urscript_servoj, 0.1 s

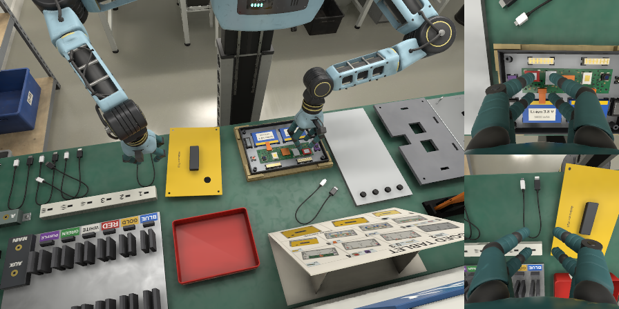R joints 72 81 -94 107 86 -81 -63, 356 -397 941, -21 -1 -98, 1 100 -1, 33, tips 19 -25 131, 19 24 131, -19 25 131, -19 -24 131. L joints 63 39 -105 122 -141 75 4, 351 96 870, 25 -1 -97, 1 -100 1, 21, tips 18 19 131, 19 -18 131, -19 -19 131, -19 19 131. Torso joints 800. Base. Camera 797 -270 1631, -49 14 -86, 20 98 5
servoj([1.2642, 1.4196, -1.6464, 1.8757, 1.4979, -1.4141, -1.1004]) # right
rq_move(180) # right
set_thumb([0.019, -0.025, 0.131]) # right
set_index([0.019, 0.024, 0.131]) # right
set_middle([-0.019, 0.025, 0.131]) # right
set_ring([-0.019, -0.024, 0.131]) # right
servoj([1.0925, 0.6884, -1.8336, 2.1221, -2.4628, 1.3166, 0.0783]) # left
rq_move(207) # left
set_thumb([0.018, 0.019, 0.131]) # left
set_index([0.019, -0.018, 0.131]) # left
set_middle([-0.019, -0.019, 0.131]) # left
set_ring([-0.019, 0.019, 0.131]) # left
set_torso([0.800])
set_base([0.000, 0.000, 0.0000])

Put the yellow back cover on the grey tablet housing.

servoj([1.2393, 1.4312, -1.6426, 2.0658, 1.4195, -1.3443, -0.8644]) # right
rq_move(169) # right
set_thumb([0.019, -0.027, 0.131]) # right
set_index([0.019, 0.027, 0.131]) # right
set_middle([-0.019, 0.027, 0.131]) # right
set_ring([-0.019, -0.028, 0.131]) # right
servoj([1.1515, 0.8378, -1.8118, 2.2399, -2.4070, 1.3214, 0.0143]) # left
rq_move(206) # left
set_index([0.019, -0.019, 0.131]) # left
